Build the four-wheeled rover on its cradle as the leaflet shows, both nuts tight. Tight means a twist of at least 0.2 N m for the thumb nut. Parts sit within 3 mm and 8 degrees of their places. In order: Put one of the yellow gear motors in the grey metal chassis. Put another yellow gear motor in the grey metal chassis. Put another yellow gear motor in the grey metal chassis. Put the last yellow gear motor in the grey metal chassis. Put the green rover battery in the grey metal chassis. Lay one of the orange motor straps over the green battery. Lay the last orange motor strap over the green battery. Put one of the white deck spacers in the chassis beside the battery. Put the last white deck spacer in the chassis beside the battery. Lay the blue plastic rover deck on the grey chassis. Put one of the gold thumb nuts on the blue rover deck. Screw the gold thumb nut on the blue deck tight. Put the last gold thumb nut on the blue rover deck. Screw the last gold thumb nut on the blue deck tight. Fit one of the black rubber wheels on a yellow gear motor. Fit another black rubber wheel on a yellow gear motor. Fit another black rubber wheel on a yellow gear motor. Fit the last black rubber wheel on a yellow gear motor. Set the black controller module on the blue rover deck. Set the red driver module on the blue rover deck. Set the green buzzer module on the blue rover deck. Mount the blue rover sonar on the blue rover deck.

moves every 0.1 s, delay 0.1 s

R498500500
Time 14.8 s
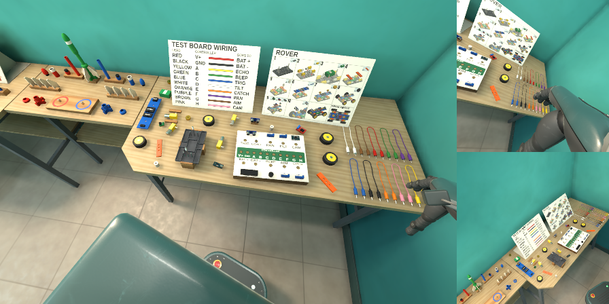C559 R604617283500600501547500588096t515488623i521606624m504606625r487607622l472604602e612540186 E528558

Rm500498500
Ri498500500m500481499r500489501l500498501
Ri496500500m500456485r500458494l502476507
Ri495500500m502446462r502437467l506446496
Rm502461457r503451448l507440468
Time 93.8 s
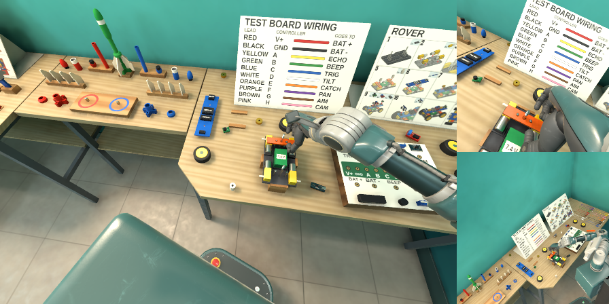C559 R544626338473596502515502599025t516518607i517572608m506544574r490540566l479539559e608578248 E528558

R559489475500510500500e519484451
R561494475500510500500e515485450
R561497475500511500500e511486450
R561499475500512499500
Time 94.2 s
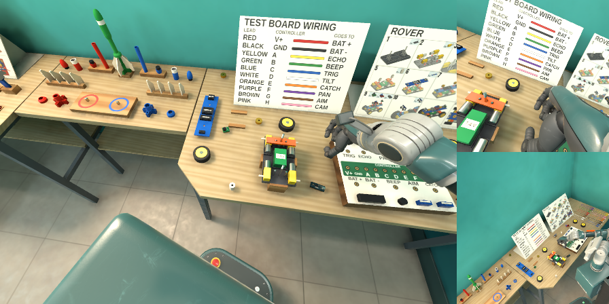C559 R569620328473596506529502596021t516522607i517572608m506544574r490540566l479539559e616571228 E528558

R561501475500512499500
R561502475500512500500
R561502475500513500500
R561503475500513499500
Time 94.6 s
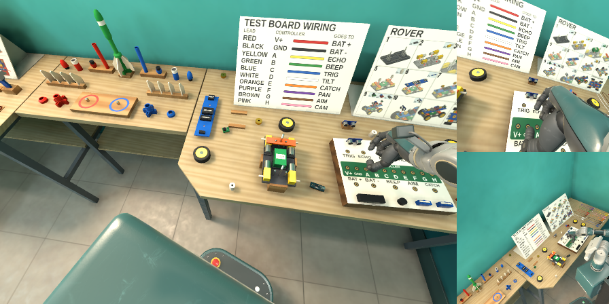C559 R596621318475596511546502589021t516522607i517572608m506544574r490540566l479539559e617567210 E528558

R561504475500513499500
R561505475500513499500
R561506476500512499500
R561507476500512499500e498493487
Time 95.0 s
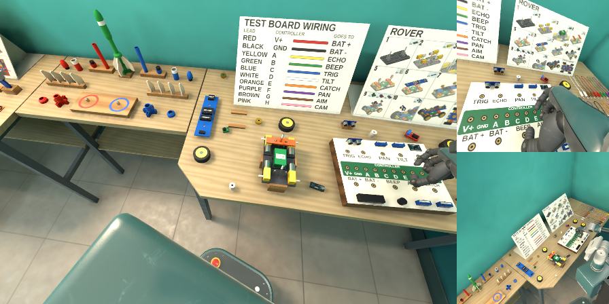C559 R623623308478596516562501579021t516522607i517572608m506544574r490540566l479539559e616564198 E528558

R561509475500512500500
R561509476501512499500
R560513476500511499500
R559515477500510499500
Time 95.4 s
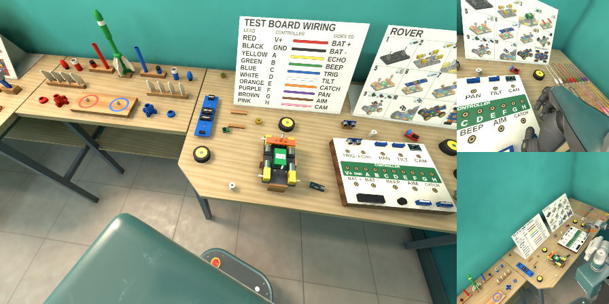C559 R650627298481596520575501567021t516522607i517572608m506544574r490540566l479539559e616562194 E528558

R555520480500510499500
R549527484500509499500
R533526491500506499500
R512519498
